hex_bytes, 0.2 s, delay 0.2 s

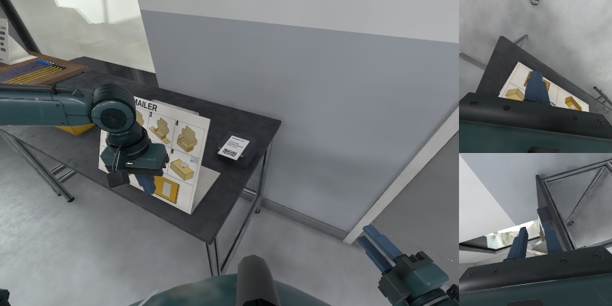R 302 440 203, -25 16 96, 2 99 -16, 30. L -183 379 290, 0 100 1, -99 0 10, 0. Base. Head 6 43. Camera 575, 0 68 73, 100 0 0

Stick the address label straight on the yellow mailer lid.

6B1825A5281979F7FABA2800800800800800800FEE800800800800800
